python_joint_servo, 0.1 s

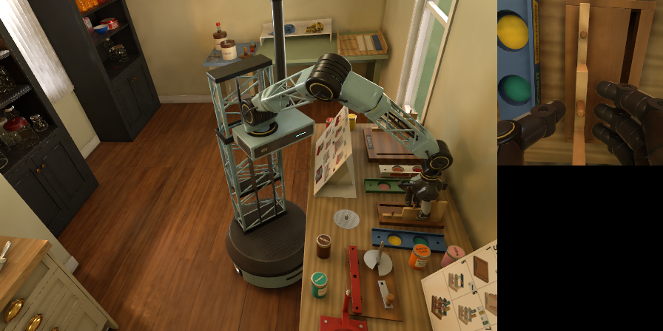R joints -3 52 33 90 -35 48 -91, 728 316 79, 0 0 -100, -77 63 0, 33, tips 0 -29 176, 30 27 178, 0 27 178, -30 27 178. Torso joints 581. Base. Camera 1201 -566 1084, -71 29 -64, 47 87 -12
arm.servo_j([-0.058, 0.914, 0.578, 1.575, -0.613, 0.841, -1.580])
arm.gripper.move(0.033)
arm.move_thumb(0.000, -0.029, 0.176)
arm.move_index(0.030, 0.027, 0.178)
arm.move_middle(0.000, 0.027, 0.178)
arm.move_ring(-0.030, 0.027, 0.178)
torso.move(0.581)
base.move(0.000, 0.000, 0.000)

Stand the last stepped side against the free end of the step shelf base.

arm.servo_j([-0.062, 0.923, 0.572, 1.577, -0.621, 0.826, -1.575])
arm.gripper.move(0.034)
arm.move_thumb(0.000, -0.030, 0.175)
arm.move_ring(-0.030, 0.027, 0.177)
